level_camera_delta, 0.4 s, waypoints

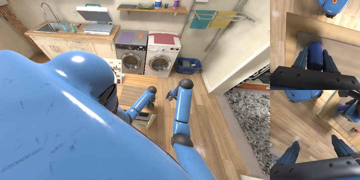R 303 648 330, 0 100 0, -67 0 74, 94. L 139 833 412, 0 100 0, -100 0 8, 42. Base. Camera 886, 0 83 56, 100 0 0

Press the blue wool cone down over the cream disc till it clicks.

R500500500 L482480503500500500490 B500500500
